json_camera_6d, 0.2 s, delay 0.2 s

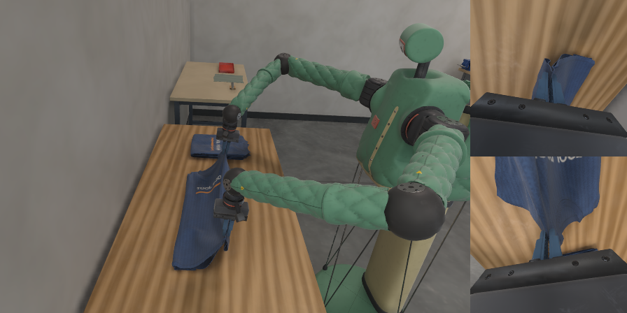R -52 -23 1632, -17 87 46, -98 -13 -11, 5. L -30 260 1106, -17 87 46, -98 -13 -11, 5. Base. Camera 910, 6 -88 -47
{"right": {"position": [-0.052, -0.023, 1.632], "rotation": [0.036, 0.476, -0.879, -0.985, -0.133, -0.113], "gripper": 0.005}, "left": {"position": [-0.030, 0.260, 1.106], "rotation": [0.038, 0.474, -0.880, -0.985, -0.132, -0.114], "gripper": 0.005}, "base": [0.000, 0.000, 0.000]}

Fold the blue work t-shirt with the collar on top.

{"right": {"position": [-0.091, -0.061, 1.611], "rotation": [0.037, 0.479, -0.877, -0.976, -0.172, -0.135], "gripper": 0.006}, "left": {"position": [-0.069, 0.223, 1.083], "rotation": [0.038, 0.475, -0.879, -0.976, -0.172, -0.135], "gripper": 0.007}, "base": [0.000, 0.000, 0.000]}
